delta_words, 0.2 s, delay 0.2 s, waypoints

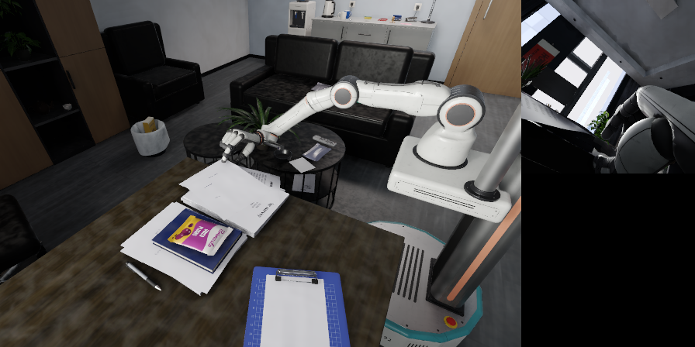R -139 631 926, -57 46 -68, -34 -89 -32, 15, tips 21 41 176, 26 92 178, 5 62 105, -14 57 94, -31 56 84. Camera 1416, -1 60 80, 100 1 0

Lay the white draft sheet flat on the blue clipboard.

R up 6 tipaway 0 close 8t500506500i501495500m500500500r500500500l500500500
